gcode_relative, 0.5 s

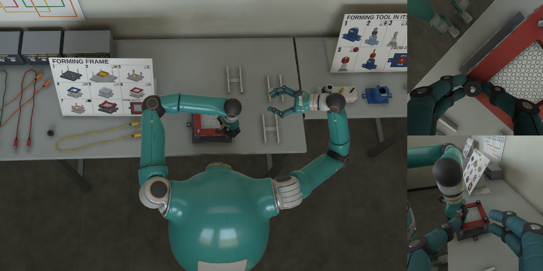R 399 -217 321, 23 86 -45, 97 -24 4, 40, tips 0 -29 146, 12 28 146, -12 28 146. L 370 -59 102, 0 -1 -100, 73 68 -1, 22, tips 0 18 146, 12 -20 147, -12 -21 147. Base. Camera -236 134 1784, 32 -5 -94, -4 -100 4

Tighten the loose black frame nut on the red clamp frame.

T1 G91 G1 X0.0 Y0.0 Z0.0 A0.0 B0.0 C0.0 S40.3
T2 G91 G1 X0.7 Y-1.4 Z0.4 A-0.5 B0.2 C-44.1 S2.6
T2 M100 (thumb) 0.0 -22.3 -12.0
T2 M100 (index) 0.0 17.7 -7.5
T2 M100 (middle) 0.0 16.3 -7.2
